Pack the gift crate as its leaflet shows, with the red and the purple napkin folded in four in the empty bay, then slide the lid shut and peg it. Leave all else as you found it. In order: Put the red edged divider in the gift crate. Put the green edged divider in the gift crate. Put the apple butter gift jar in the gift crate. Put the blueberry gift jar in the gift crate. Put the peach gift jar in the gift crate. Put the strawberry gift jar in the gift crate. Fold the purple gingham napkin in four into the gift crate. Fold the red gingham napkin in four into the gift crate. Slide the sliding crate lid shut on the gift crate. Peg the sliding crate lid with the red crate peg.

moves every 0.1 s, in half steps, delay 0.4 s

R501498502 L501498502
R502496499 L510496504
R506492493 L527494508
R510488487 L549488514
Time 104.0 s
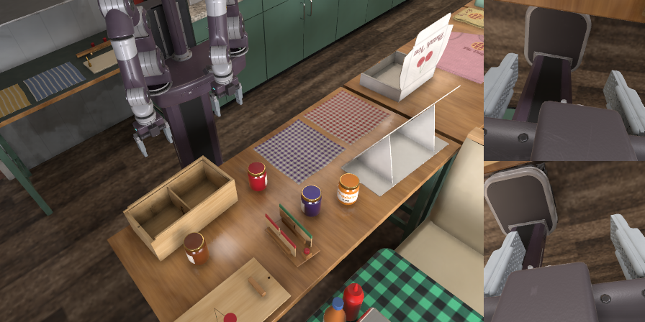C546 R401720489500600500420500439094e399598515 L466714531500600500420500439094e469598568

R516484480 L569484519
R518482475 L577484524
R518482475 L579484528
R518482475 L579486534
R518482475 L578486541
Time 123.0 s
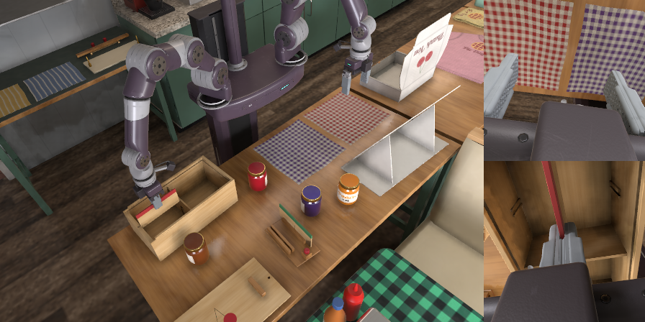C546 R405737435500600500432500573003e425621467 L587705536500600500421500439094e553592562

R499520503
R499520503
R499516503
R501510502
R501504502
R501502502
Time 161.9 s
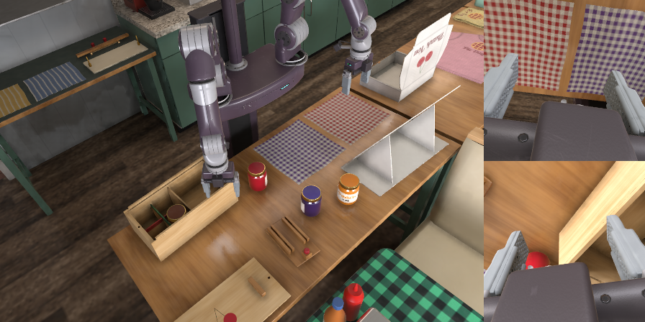C546 R467731439498600500400498503086e465611469 L587705536500600500421500439094e553593562

R590506518
R590506518
R591504520501500497503
R589504517
R585504512
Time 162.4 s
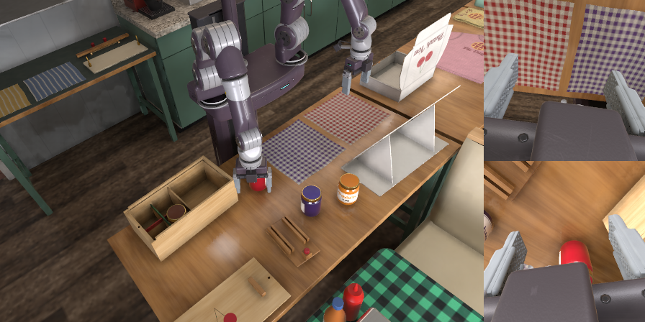C546 R492732442498600500400498503090e481613472 L587705536500600500421500439094e553593562

R585506512
R585512512
R581522512499500498500
R574528510
R553526508
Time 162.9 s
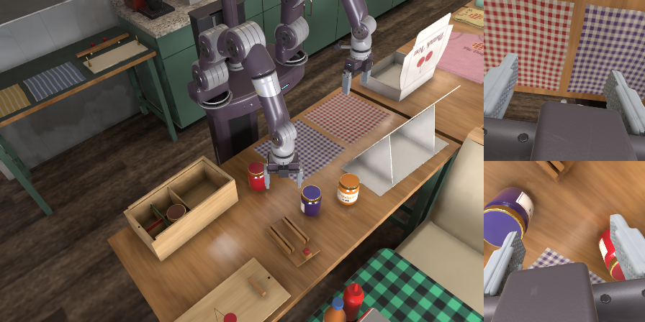C546 R517734446499600501400499503093e495618475 L587705536500600500421500439094e553593562

R532520504
R513510501
hold
hold
hold
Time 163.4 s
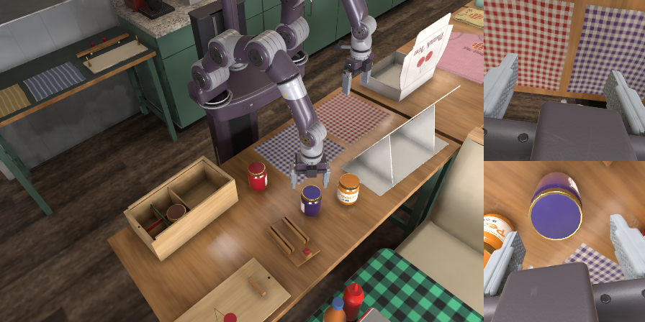C546 R536740449499600500400499503093e506627476 L587705536500600500421500439094e553593562

hold
hold
R497498499
hold
hold
hold
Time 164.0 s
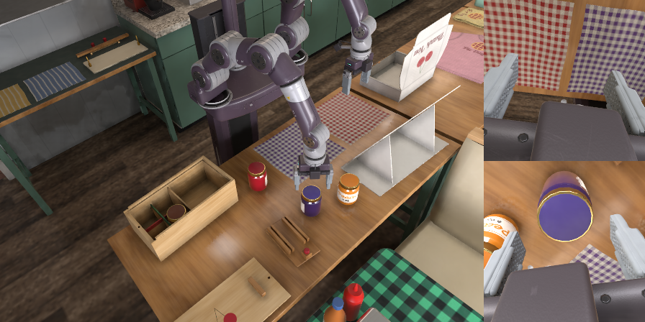C546 R537741449499600500400499503093e506627476 L587705536500600500421500439094e553593562

R498504501
R498510501500500500496
R498516501
R496520500
R496522500499500498497
R496524502499500498494
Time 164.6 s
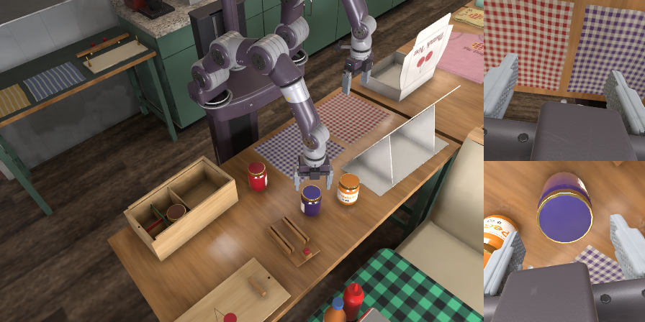C546 R537742448499600500400499503089e507628476 L587705536500600500421500439094e553593562

R496522502
R497518499
R497514499
R498508501
R498502501
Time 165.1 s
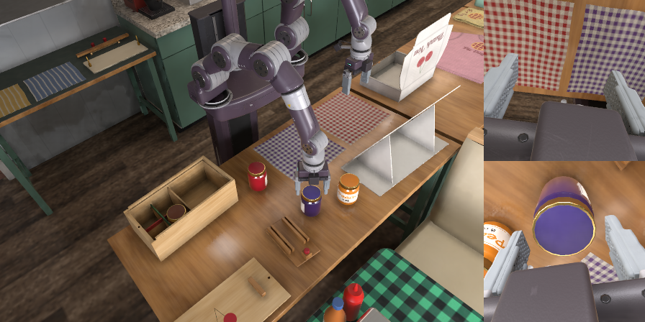C546 R536749448500600500400500503083e508633474 L587705536500600500421500439094e553593562

hold
R498498501500500500475
hold
hold
hold
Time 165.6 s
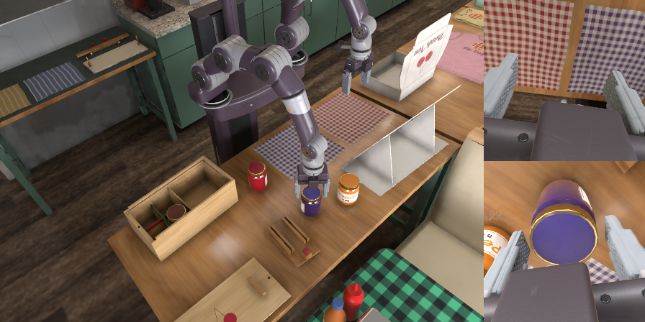C546 R536751448500600500400500503083e508635473 L587705536500600500421500439094e553593562

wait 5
R498482501
R498462501
R496438500
R488422498
R477420497
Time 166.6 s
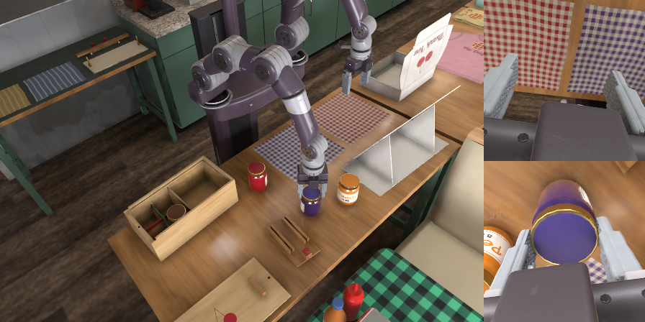C546 R536751448500600500400500503066e508635473 L587705536500600500421500439094e553593562

R464430496
R449436491
R436438488
R426442488
R418450487
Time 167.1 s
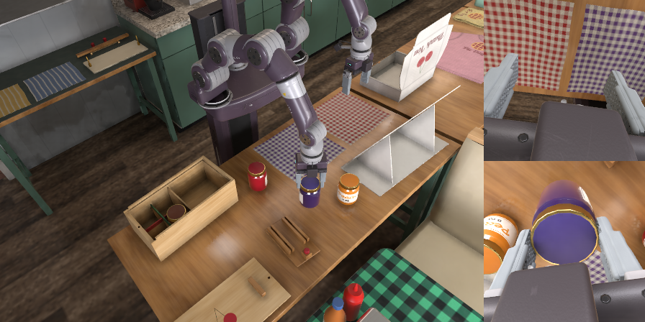C546 R533734447500600500400500503066e500620477 L587705536500600500421500439094e553593562

R417458487
R419468488
R424478491
R427488492
R427492492
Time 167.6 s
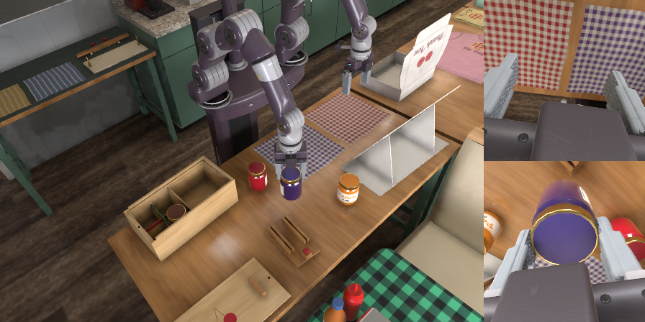C546 R514719444500600500400500503066e485607480 L587705536500600500421500439094e553593562

R423496493
R420496497
R417494498
R415494499
R415496499
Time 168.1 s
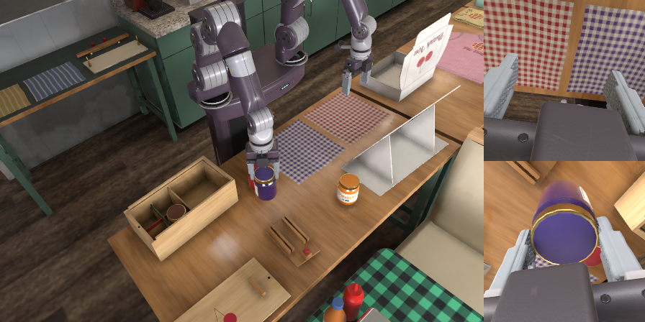C546 R493715441500600500400500503066e474603480 L587705536500600500421500439094e553593562

R416496496
R418494495
R415494494
R413494495
R412494498
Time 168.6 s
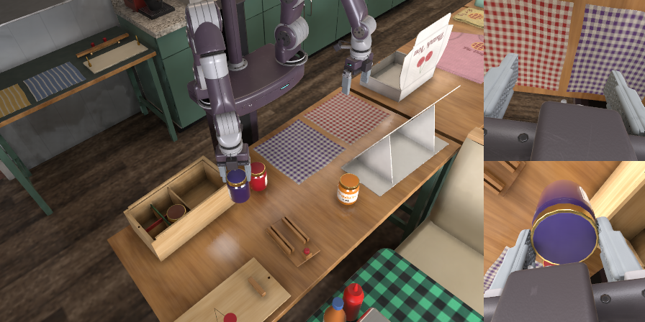C546 R471715440500600500400500503066e462601480 L587705536500600500421500439094e553593562

R411494500
R411494500
R416494501
R416494501
R418494500
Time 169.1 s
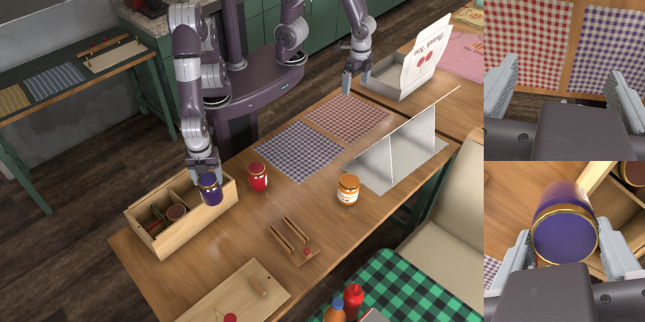C546 R448715439501600500400501503066e451601480 L587705536500600500421500439094e553593562

R417496498
R418496495498502501500
R420494495
R420494495
R422496496
